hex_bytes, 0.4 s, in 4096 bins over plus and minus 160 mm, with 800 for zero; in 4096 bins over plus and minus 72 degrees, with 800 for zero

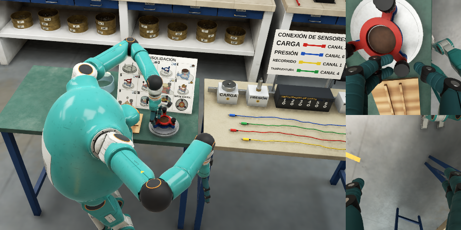R 144 1099 837, 0 100 0, -42 0 91, 126, tips 0 -75 146, 12 74 147, -12 74 147. L -39 1178 1295, 2 100 3, -25 3 -97, 33, tips 0 26 145, 12 -24 147, -12 -24 146. Base. Camera 1260, 3 66 75, 100 -4 0

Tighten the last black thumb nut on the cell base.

80080080080080080000080080080080080080080080080080D7FA81080B7D82FDBC4800800800800800800800800800800800800
